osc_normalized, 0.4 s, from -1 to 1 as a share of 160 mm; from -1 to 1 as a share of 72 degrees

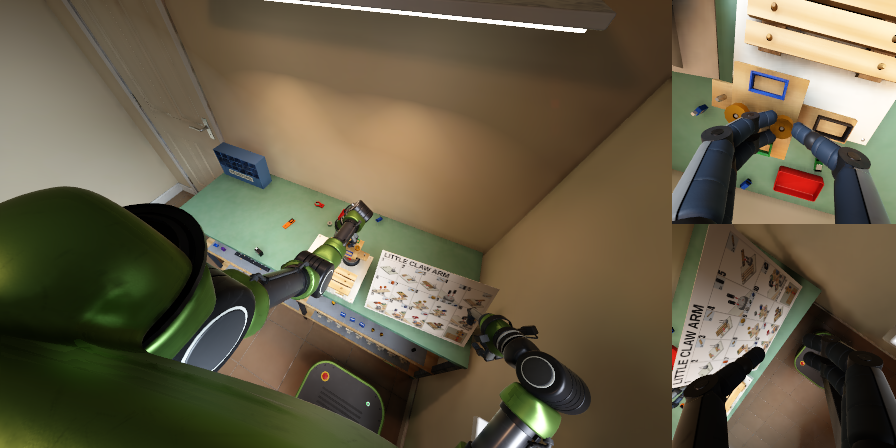R 400 -242 1151, 26 -1 -97, -75 -63 -19, 41, tips 0 -30 145, 12 28 147, -12 29 147. L 626 255 943, 1 -11 -99, -15 98 -11, 14, tips 0 16 144, 12 -16 146, -12 -15 146. Base. Camera 99 34 1824, 54 28 -79, 46 -89 0

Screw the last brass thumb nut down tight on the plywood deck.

[0.000, 0.000, 0.000, 0.000, 0.000, 0.000, 0.34, 0.000, 0.000, 0.000, 0.000, 0.000, 0.000, 0.000, 0.000, 0.000, 0.014, -0.007, 0.000, 0.003, 0.000, -0.556, 0.99, 0.000, 0.000, 0.000, 0.000, 0.000, 0.000, 0.000, 0.000, 0.000, 0.000, 0.000, 0.000]
